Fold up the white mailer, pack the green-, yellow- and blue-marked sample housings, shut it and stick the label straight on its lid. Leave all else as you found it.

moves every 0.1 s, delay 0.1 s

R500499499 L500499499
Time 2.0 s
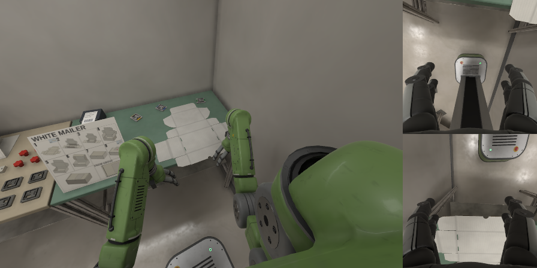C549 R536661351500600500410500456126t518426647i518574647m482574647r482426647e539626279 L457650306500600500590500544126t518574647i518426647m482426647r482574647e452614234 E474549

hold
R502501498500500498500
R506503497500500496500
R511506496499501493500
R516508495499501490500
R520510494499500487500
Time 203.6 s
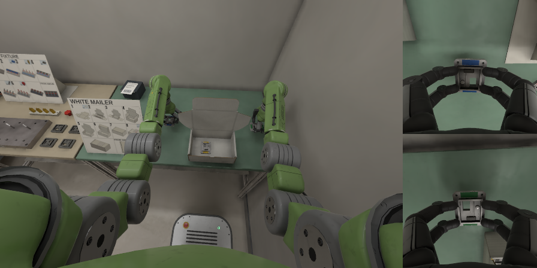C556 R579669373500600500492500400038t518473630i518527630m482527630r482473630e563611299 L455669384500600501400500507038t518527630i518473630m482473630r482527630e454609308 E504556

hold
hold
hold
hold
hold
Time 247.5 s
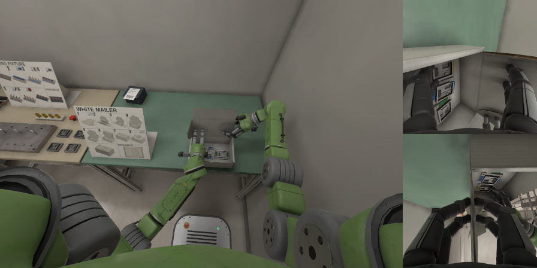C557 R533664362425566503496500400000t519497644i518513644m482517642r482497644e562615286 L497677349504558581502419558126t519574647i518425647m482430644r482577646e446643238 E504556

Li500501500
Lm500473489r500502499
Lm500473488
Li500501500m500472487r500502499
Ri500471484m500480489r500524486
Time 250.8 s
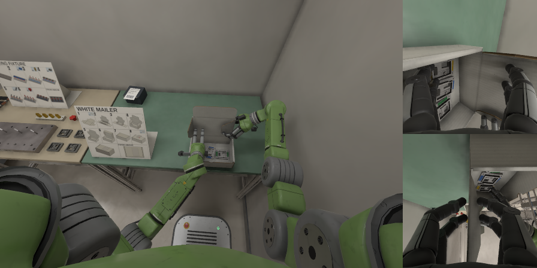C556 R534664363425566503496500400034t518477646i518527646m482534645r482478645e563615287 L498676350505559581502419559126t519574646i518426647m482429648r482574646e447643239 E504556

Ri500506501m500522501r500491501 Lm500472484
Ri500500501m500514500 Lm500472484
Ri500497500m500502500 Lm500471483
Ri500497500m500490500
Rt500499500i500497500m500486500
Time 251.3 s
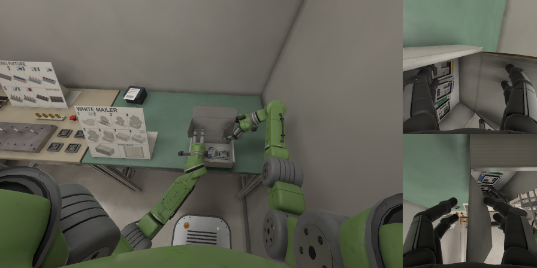C556 R534664363425566503496500400047t518470646i518533647m482552646r482469646e563615287 L498676350505559581502419559126t519574646i518426647m482428647r482574646e447643239 E504556

Ri500497500m500488500 Lm500470483
Ri500497500m500491500
Ri500499500m500493500 Lm500470482
Rm500494500
Ri500501500m500495500
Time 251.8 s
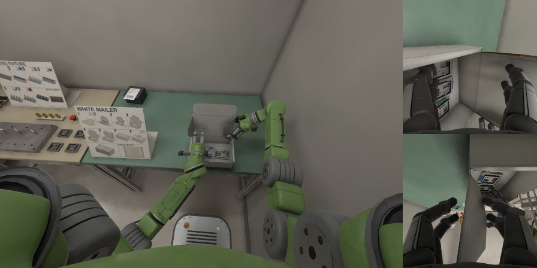C556 R534664363425566503496500400045t518469646i518530647m482540646r482469646e563615287 L498675350505558581501419558126t519574646i518426647m482428649r482574646e447643239 E504556

R501500500500500499500m500495500 Lm500470479
R510498498500500494500
R521497495499500487500 Lm500470478
R528495494499500483500m500498500 Lm500471479
R530495494499499481500m500501500 Lm500473480
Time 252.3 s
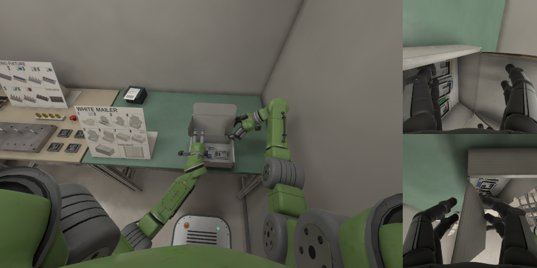C556 R541663361436576503495500400046t518469646i518531647m482536646r482469646e563614285 L498675350505558581501419558126t519574646i518426647m482427649r482574646e447643239 E504556

R531493497499499480500m500503500 Lm500476482
R531490501499500480500m500502500 Lm500478483
R531480508499500485500m500500501 Lm500480484
R530470514499500490500m500498500
R520477511499500495500m500496500 Lm500477489
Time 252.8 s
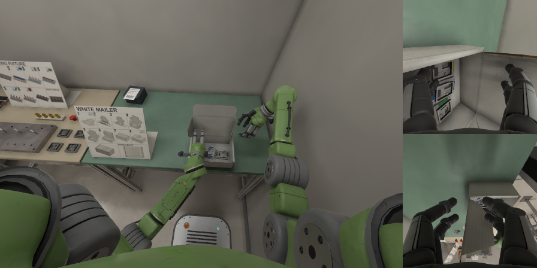C557 R558655362459591502496501400046t518469646i518531647m482537647r482469646e564607287 L497677350504559581502419559126t519574646i518425646m482430643r482574646e447643239 E504556

R507490504m500495500 Lm500476490
Rm500495500 Lm500476491
Lm500475491
Li500502501m500475491
Lm500474490
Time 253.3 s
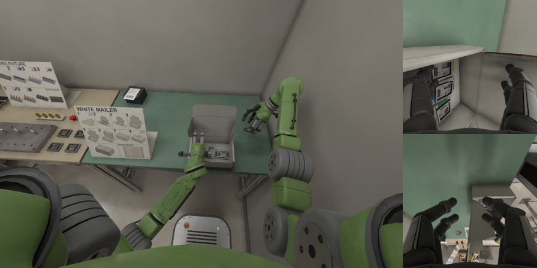C556 R560652363461592502496500400046t518469646i518531647m482532647r482469646e565605289 L498676350504558581502419558126t519574646i518425646m482429645r482574646e447643239 E504556

R499501501
Lm500475488
R499501501 Li500499500
hold
Lm500474486
hold
R495496494502501498500 Lm500473485
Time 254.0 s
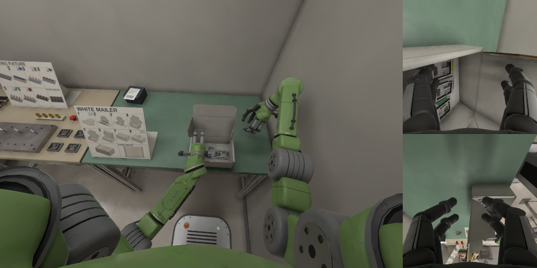C556 R560652363461592502496500400046t518469646i518531647m482532647r482469646e564605289 L498676350505559581502419559126t519574646i518425647m482429648r482574646e447643239 E504556

R486485481504502495500 Lm500473484
R478476469506503493500 Lm500473483
R475472464507503492500
R470476467506503493500e481511461 Lm500472482e498501498
R462484476503502494500e483515476 Lm500472481e498500498
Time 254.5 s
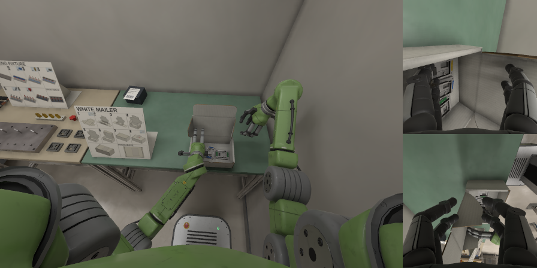C556 R551642351471595513492512401046t518469646i518531647m482531647r482469646e556609270 L498675350505559581501419559126t519574646i518425647m482428649r482574646e447643240 E504556

R455492486501501494500e483513489 Lm500472480e497499497
R451499494499500494500e483505496 Lm500472480
R457508497498500495500e485505499 Lm500475482e498499498
R473519498499500496500e490509497
R490527498499500496500
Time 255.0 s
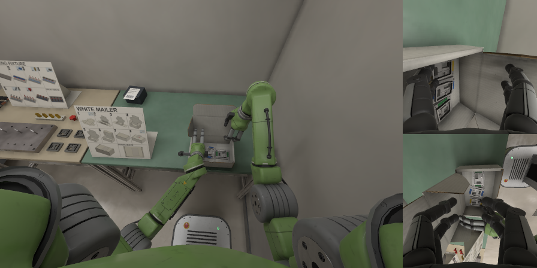C557 R530641344482597516491514401046t518469646i518531647m482531647r482469646e548614266 L498676350505559581501419559126t519574646i518425647m482429644r482574646e447642239 E504556

R500529497500499496500 Li500501500m500474488
R507523498500499497500 Lm500473488
R513513499500500498500 Li500502500m500473488
R517505500 Lm500472487
R518502500
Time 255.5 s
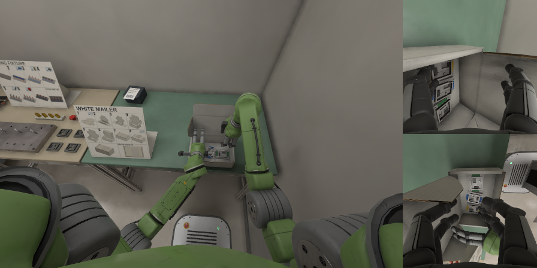C556 R532651343487598515493515401046t518469646i518531647m482531647r482469646e549618263 L498675350504558581501419558126t519574646i518426646m482428645r482574646e447642239 E504556

R515501500 Lm500472486
Li500499500
Rt500500501
Lm500473485
Lm500473485
hold
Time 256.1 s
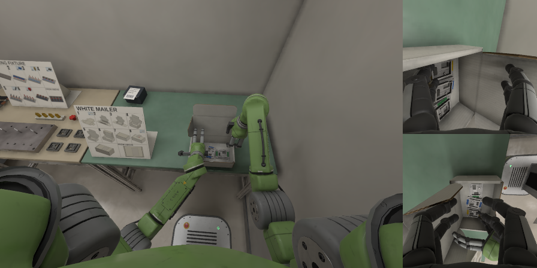C556 R537651343487598515493515401046t518469647i518531647m482531647r482469646e550619263 L498675350505558581501419558126t519574646i518426647m482428647r482574646e447642239 E504556

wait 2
Rt500500499 Lm500473486
hold
R496500502
R487500503
R481496504500500501500 Lm500472483
R481489505500500502500
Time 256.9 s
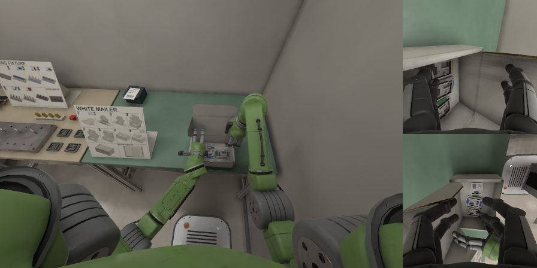C556 R534651343488598515493514401046t518469646i518531647m482531647r482469646e548618264 L498675350505559581501419559126t519574646i518426647m482429649r482574646e447642240 E504556

R487481505500500503500
R495474504500500504500 Lm500471481
R506473505500500506500
R520478509500500507500 Lm500471480
R532486512500500508500 Lm500472480
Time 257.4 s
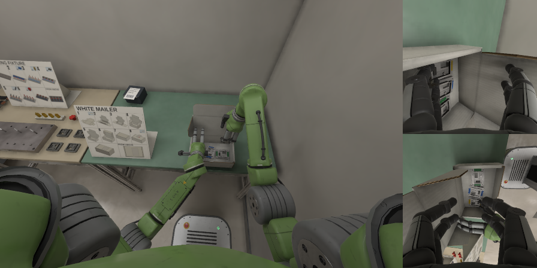C556 R531639345480597516491514401046t518469646i518531647m482531647r482469646e550611267 L498675350505558581501419558126t519574646i518426647m482428649r482574646e447642240 E504556

R540493514500500508500 Lm500475481
R536498512500500507500 Lm500478483
R520500507 Lm500480484
Re502504503 Lm500478487e498500499
Lm500477489
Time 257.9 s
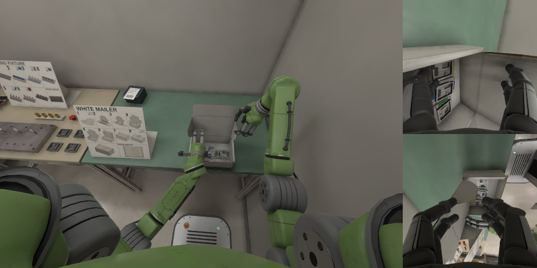C557 R545636349470594516490513401046t518469646i518531647m482531647r482469646e555609271 L497676350504559581502419559126t519574646i518426646m482430643r482574646e446642239 E504556

Lm500476491
hold
Lm500475491
R501501501
R514504497499500500500 Li500502501m500474490
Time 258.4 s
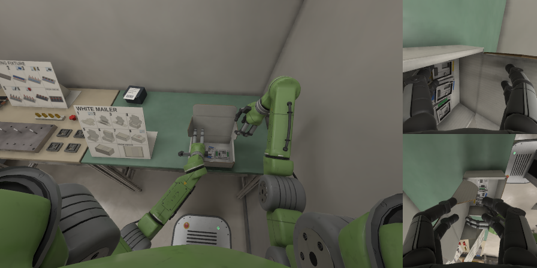C556 R545637350470594516490514401046t518469646i518531647m482531647r482469646e555610271 L498676350504558581501419558126t519574646i518425646m482429645r482574646e447641239 E504556

R528508491497499500500
R526517488 Li500501500
R514527488498500500500
R503532490 Lm500474485
R497532492 Li500499500
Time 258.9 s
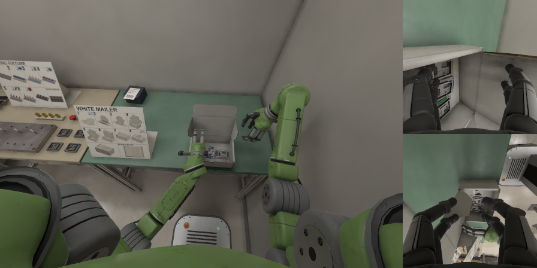C556 R554645344470595513491510401046t518469646i518531647m482531647r482469646e557614267 L498675350505559581502419559126t519574646i518427647m482429649r482574646e447641240 E504556

R491523496 Lm500473483
R486512499
R484505501 Lm500472482
R484503502 Lm500472481
R490502501 Lm500472480
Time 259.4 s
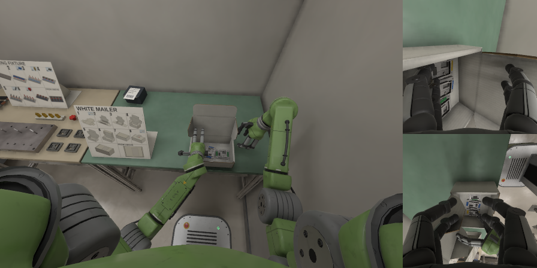C556 R549653342470595513490510401046t518469646i518531647m482531647r482469646e555619264 L498675350505558581501419558126t519574646i518426647m482428649r482574646e447641239 E504556

R496501501 Lm500474481
Lm500477483
hold
R507499501 Lm500475487
R516498501
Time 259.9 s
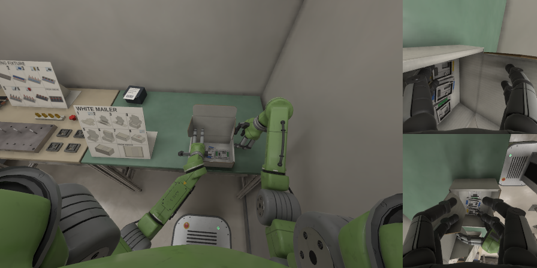C557 R547653342470595513491510401046t518469646i518531647m482531647r482469646e555619263 L497676350504559581501419559126t519574646i518426647m482429644r482574646e447641239 E504556

R521494504500500501500 Lm500474489
R521490507500500503500
R520484514500500504500 Lm500473489
R518481519500500505500 Li500501500
R512485515 Lm500472487
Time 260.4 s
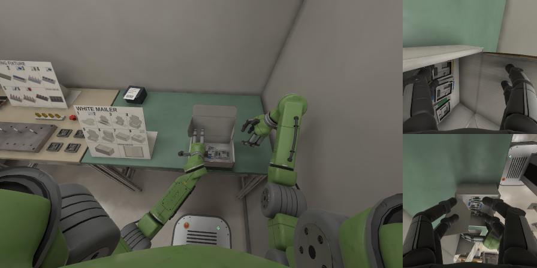C556 R557648346466593513490510401046t518469646i518531647m482531647r482469646e560613270 L498675350504558581501419558126t519574646i518425646m482429646r482574646e447642239 E504556

Lm500473487
R500500501500500500500 Lm500474487
hold
R500500504
R500492521498499501500 Lm500473485
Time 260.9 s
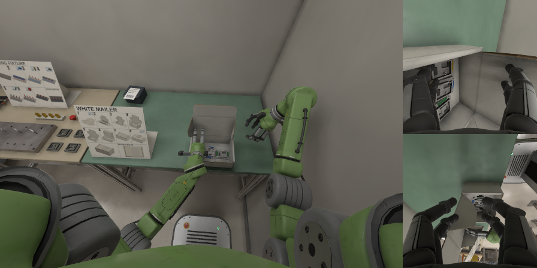C556 R560645349464592513490510401046t518469646i518531647m482531647r482469646e561612272 L498675350505559581501419559126t519574646i518427647m482429648r482574646e447641240 E504556

R499481540496498502500
R499474551494498502500 Lm500472484
R499473553494498502500 Lm500471483
R495471552495499502500
R487471548495500501500 Lm500471483
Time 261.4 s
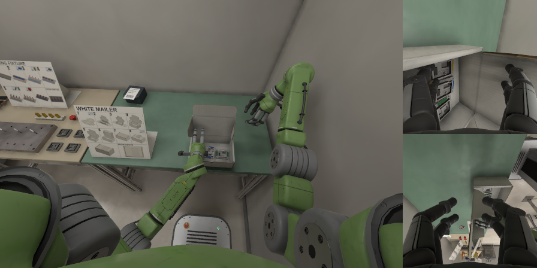C557 R559634369460592503494500400046t518469646i518531647m482531647r482469646e566593299 L498675350505559581502419559126t519574646i518427647m482428648r482574646e447641239 E504556

R472477536497500501500 Lm500471483
R457486524499500500500
R447494513500501500500 Lm500471482
R445496506 Lm500470482
R452498495501500501500
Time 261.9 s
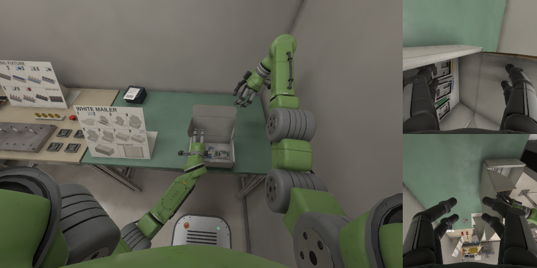C557 R540626383459591498494495400046t518469646i518531647m482531647r482469646e557584310 L498675350505559581502419559126t519574646i518427647m482428647r482574646e447641239 E504556

R462498485
R474498475500500501500 Lm500470482
R484498468e493513472
R490501465497500501500e496511473 Lm500471483
R493504465494500501500
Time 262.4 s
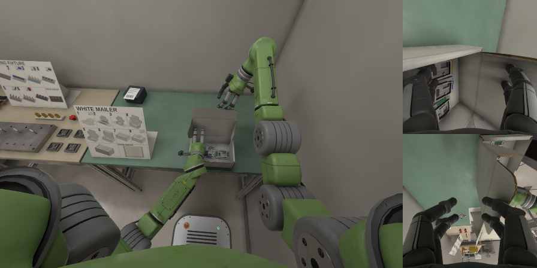C557 R525625372458591499493496400045t518469646i518530646m482531647r482469646e551590298 L498675350505558581501419558126t519574646i518427647m482428647r482573646e447641239 E504556

R496511469490500501500 Lr500501500
R497519474488499501500 Lt499501500
R498527482487499501500i500507501 Lr500503500
R500533488486500501500i500508501
R501539496485500501500i500509502 Lr500505499
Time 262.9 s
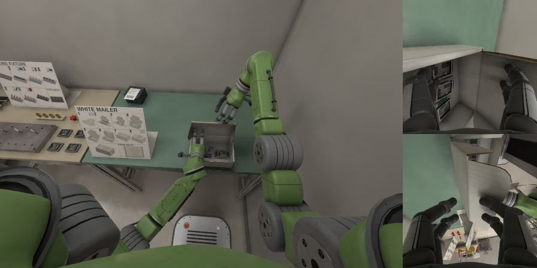C556 R523633358457589483494479402041t518469646i518526645m482531647r482469646e551591295 L498676350505556583501417556126t518572647i518427647m482430648r482571648e446642239 E504556

R502540504485500501500i500510502 L497512504t500503499
R502528506490500501500i500510502e501510519 L497505504r500506498
Ri500504501e501509507 L497497502m500468482r500507497
Ri500499501 L497490499
Rt500503500i500496499m500495499r500505499 L498485496m500478487r500508497
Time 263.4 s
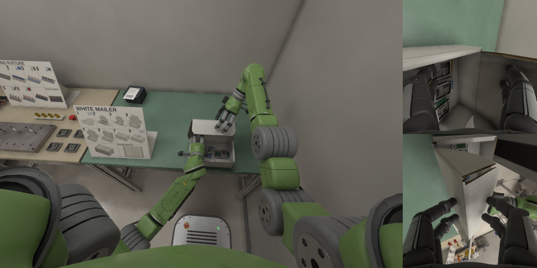C557 R523644357456584467495461408055t518469646i518540647m482531647r482469646e551592300 L497674348504558581502419558126t518575646i518426647m482410639r482573647e446641237 E504556

Rt500506499i500489498m500490498r500509498 L499485496t500499500m500515509r500504498
Lm500524514r500500499
R500500499500500500500t500507499i500489499m500494499r500506499 Lm500522512r500497501
Ri500490499m500496500r500504500 Lr500497501
Rt500507499i500490499
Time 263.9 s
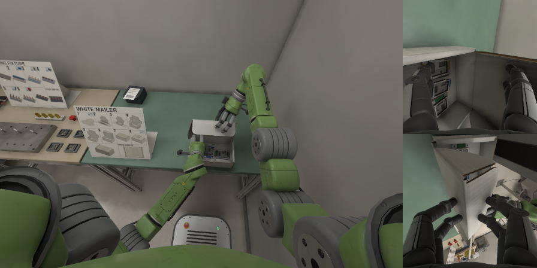C557 R523644357456584468494462408050t518471646i518537647m482522645r482478645e551592300 L497670348503558582503418558126t518574646i518426647m482423645r482576646e446641238 E504556

Rt500505499i500492499m500498500r500501500 Lr500498501
Rt500503500i500495500m500501500r500498501
R500500498t500501500i500497500m500502500r500496501 Lt500498500i500502500m500502500r500497500
Ri500498500m500503500r500495501 Lt500495500i500505500m500506500r500495500
Rm500503501 Lt500495500i500505500m500505500
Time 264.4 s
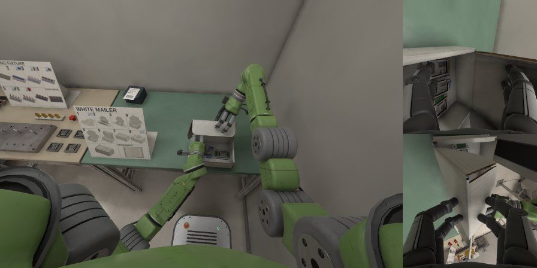C557 R523644357456584468494462408049t518472647i518536647m482523646r482477646e551592300 L497670348503558582503418558126t518573646i518428647m482427647r482572647e446641237 E504556

Rt500501500m500503501r500497501 Lt500496500i500505500m500504500r500496500
Lt500496500i500505500m500504500r500496500
Ri500497500m500502500 Li500505500m500504500r500496500
Rt500500499r500499500 Lt500497500i500504500m500504500r500496500
Lt500497500i500504500m500504500r500496500
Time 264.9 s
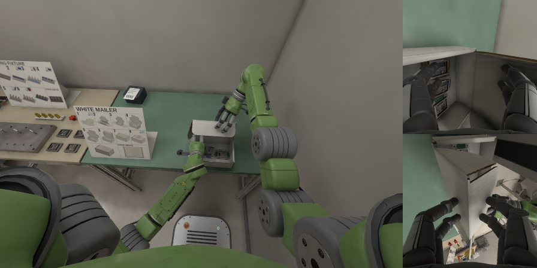C557 R523644357456584468494462408050t518471647i518538647m482527646r482473647e551592300 L497670348503558582503418558111t518565647i518437647m482436647r482565647e446641237 E504556

Lt500497500i500504500m500504500r500496500
Rt500500501r500499500 Lt500497500i500504500m500504500r500496500
Lt500497500i500504500m500504500r500496500
Lt500497500i500504500m500504500r500496500
Lt500497500i500504500m500504500r500496500
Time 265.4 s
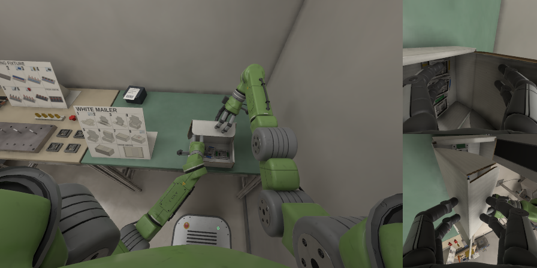C557 R523644357456584468494462408051t518471647i518538647m482527646r482472647e551592300 L497670348503558582503418558098t518559647i518444647m482443647r482557647e446641237 E504556

Lt500497500i500504500m500504500r500496500
Lt500497500i500505500m500504500r500496500
Lt500497500i500505500m500504500r500496500
Lt500496500i500505500m500504500r500496500
Lt500496500i500505500m500504500r500496500
Lt500496500i500505500m500504500r500496500
Lt500497500i500505500m500505500r500496500
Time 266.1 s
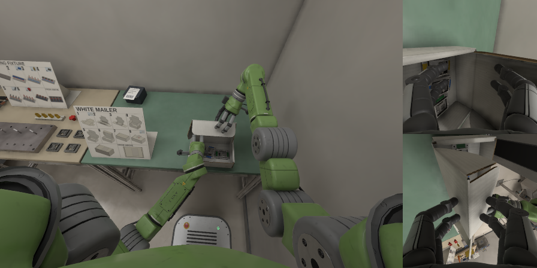C557 R523644357456584468494462408051t518471647i518538647m482527646r482472647e551592300 L497670348503558582503418558083t518552647i518453647m482450647r482550647e446641237 E504556

Lt500497500i500505500m500505500r500495500
Lt500496500i500505500m500505500r500495500
Lt500496500i500505500m500505500r500495500
Lt500496500i500505500m500505500r500495500
Lt500496500i500505500m500505500r500495500
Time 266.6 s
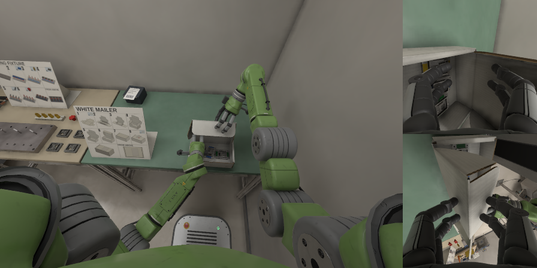C557 R523644357456584468494462408051t518471647i518538647m482527646r482472647e551592300 L497670348503558582503418558070t518546647i518460647m482457647r482543647e446641237 E504556

Lt500496500i500505500m500505500r500495500
Lt500495500i500505500m500505500r500495500
Lt500495500i500505500m500505500r500495500
Lt500495500i500505500m500505500r500495500
Lt500495500i500505500m500505500r500495500
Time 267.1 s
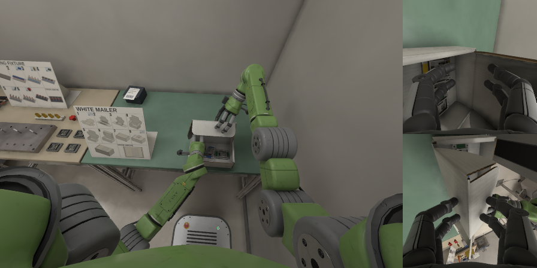C557 R523644357456584468494462408051t518471647i518538647m482527646r482472647e551592300 L497670348503558582503418558056t518539647i518467647m482464647r482536647e446641237 E504556

Lt500495500i500505500m500505500r500495500
Lt500495500i500505500m500505500r500495500
Lt500495500i500505500m500505500r500495500
Lt500495500i500505500m500505500r500495500
Lt500495500i500505500m500506500r500495500
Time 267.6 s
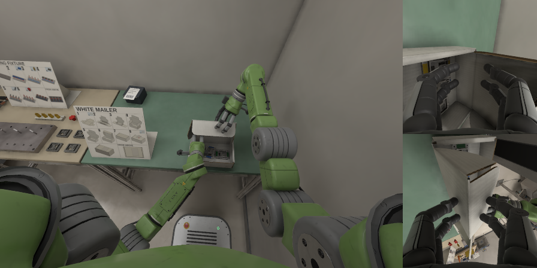C557 R523644357456584468494462408051t518471647i518538647m482527646r482472647e551592300 L497670348503558582503418558041t518531647i518474647m482471647r482529647e446641237 E504556

Lt500495500i500505500m500506500r500494500
Lt500495500i500505500m500506500r500494500
Lt500495500i500505500m500506500r500494500
Lt500495500i500505500m500506500r500494500
Lt500495500i500505500m500506500r500494500
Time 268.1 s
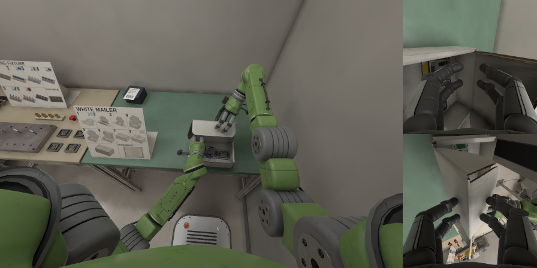C557 R523644357456584468494462408051t518471647i518538647m482527646r482472647e551592300 L497670348503558582503418558026t518523647i518482647m482480647r482521647e446641237 E504556

Lt500495500i500505500m500506500r500494500
Lt500495500i500505500m500506500r500494500
Lt500495500i500505500m500506500r500494500
Lt500495500i500506500m500506500r500494500
Lt500495500i500506500m500506500r500494500
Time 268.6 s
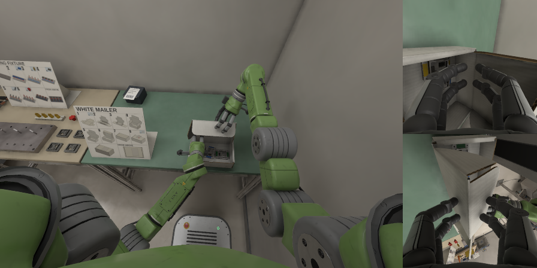C557 R523644357456584468494462408051t518471647i518538647m482527646r482472647e551592300 L497670348503558582503418558010t518515647i518489647m482489647r482512647e446641237 E504556

Lt500495500i500506500m500506500r500494500
Lt500495500i500505500m500505500r500494500
Lt500495500
Lt500495500m500503499
Lr500497499
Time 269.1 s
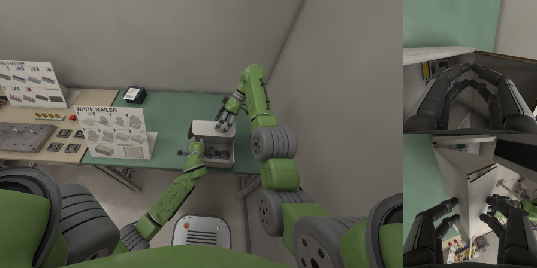C557 R523644357456584468494462408051t518471647i518538647m482527646r482472647e551592300 L497670348503558582503418558000t518508647i518494647m482493648r482507648e446641237 E504556

L500499498t500494497i500510495m500512495r500488495
L500495490500501500500t500485492i500523487m500523487r500476487
L500489479499502500500t500477486i500534477m500534477r500465477
L497485470496502500500t500475484i500536473m500538472r500462472
L493484466491502500500i500536474m500537473
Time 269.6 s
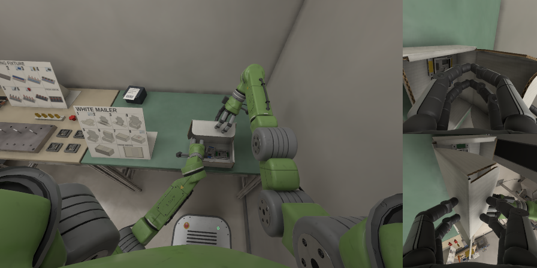C557 R523644357456584468494461408051t518471647i518538647m482527646r482472647e551592300 L496667341505559580504420559000t518506646i518496646m482495647r482505647e442639234 E504556

L484485469483501501500r500463473
L475485475475501501500
L468487487470501499500
L464490501468502497500e534497530
L463492516469503491500e533498549
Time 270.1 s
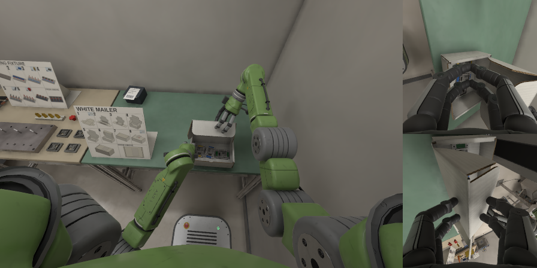C557 R523644357456584468494462408051t518471647i518538647m482527646r482472647e551592300 L484661331508587549504451587000t518506646i518496646m482495647r482504647e448634236 E504556

L464493528472504483500
L470495536478505476500
L478496539483504472500
L490493540488503471500
Rt500498499i500492499m500504500r500497500 L502491539492502472500
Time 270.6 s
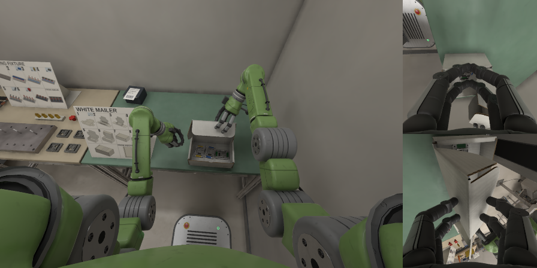C557 R523645356456584468494462408051t518471647i518538647m482527646r482472647e551593299 L472659347548587513500486599000t518506646i518496646m482495647r482504647e450628266 E504556

Ri500490499 L511493527496501480500
Rt500498500i500489499 L498502484503499510500
R501499498i500490499
R501498496
Ri500493500
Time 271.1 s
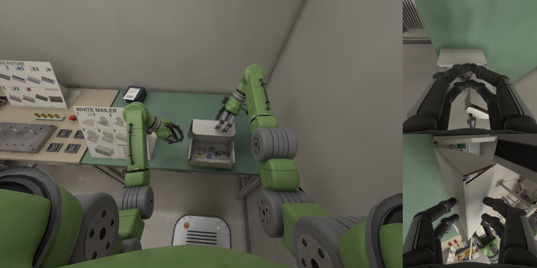C557 R523644356456584468494462408048t518467647i518531646m482531646r482469647e551592300 L472658348550586513500485599000t518506646i518496646m482495647r482504647e450627267 E504556

hold
Rt500503499 L501501502
R501502499 L504499511498500493500
R501502497t500503499 L507497521497501485500
R501502497i500494499 L511496520497501486500
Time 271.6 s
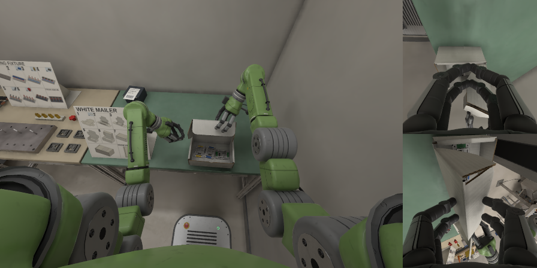C557 R523645356456584468494462408046t518469646i518531647m482531646r482469647e551593299 L474658352558581510499488599000t518506646i518496646m482495647r482504647e449626272 E504556

Rt500502500 L516497512499500492500
L520499503
L519499498
L513500497
L506500498500500499500
